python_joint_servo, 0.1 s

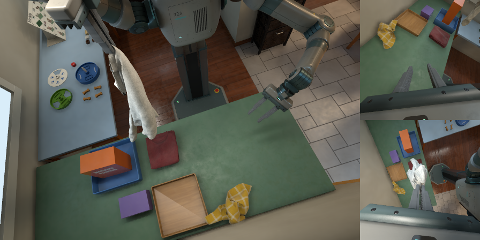R joints 159 35 -119 79 -40 114 -27, 462 -281 865, 1 0 -100, -93 38 -1, 5. L joints 46 53 -51 112 88 -68 -3, 562 187 292, 11 -61 -78, -77 -55 32, 50. Torso joints 889. Base. Camera 891 -124 1244, -40 -5 -91, 23 96 -16
right.servo_j([2.768, 0.614, -2.085, 1.387, -0.702, 1.998, -0.471])
right.gripper.move(0.005)
left.servo_j([0.807, 0.930, -0.882, 1.956, 1.540, -1.187, -0.047])
left.gripper.move(0.050)
torso.move(0.889)
base.move(0.000, 0.000, 0.000)

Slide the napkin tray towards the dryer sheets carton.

right.servo_j([2.766, 0.622, -2.087, 1.384, -0.706, 2.000, -0.477])
right.gripper.move(0.007)
left.servo_j([0.811, 0.924, -0.885, 1.956, 1.535, -1.190, -0.039])
base.move(-0.008, 0.046, -0.002)
